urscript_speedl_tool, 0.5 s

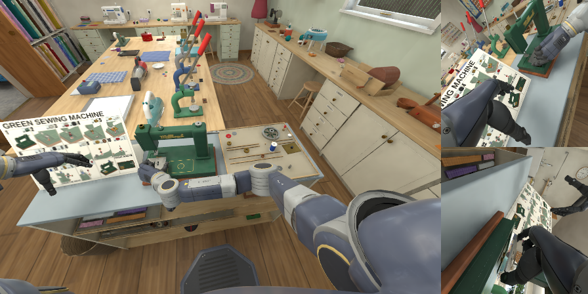R -283 546 356, -8 42 90, -100 1 -10, 52, tips 15 1 125, 16 92 126, 6 45 63, -10 43 56, -22 41 51. L -506 451 243, 0 100 0, -45 0 -89, 96, tips 15 12 123, 21 -106 124, 4 -106 125, -13 -107 122, -28 -104 102. Base. Head -11 50. Camera 624, 0 76 64, 100 0 0

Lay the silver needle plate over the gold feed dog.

speedl(in_tool([-0.017, 0.013, 0.058, 0.00, -0.02, 0.00]), a=5) # right
rq_move(156) # right
set_thumb([0.000, 0.000, 0.000]) # right
set_index([0.000, 0.000, 0.000]) # right
set_middle([0.000, 0.000, 0.000]) # right
set_ring([0.000, 0.000, 0.000]) # right
set_little([0.000, 0.000, 0.000]) # right
speedl(in_tool([0.000, 0.000, 0.000, 0.00, 0.00, 0.00]), a=5) # left
rq_move(0) # left
set_thumb([0.000, 0.000, 0.000]) # left
set_index([0.000, 0.000, 0.000]) # left
set_middle([0.000, 0.000, 0.000]) # left
set_ring([0.000, 0.000, 0.000]) # left
set_little([0.000, 0.000, 0.000]) # left
set_base([0.000, 0.000, 0.000])
set_head([0.00, 0.00])
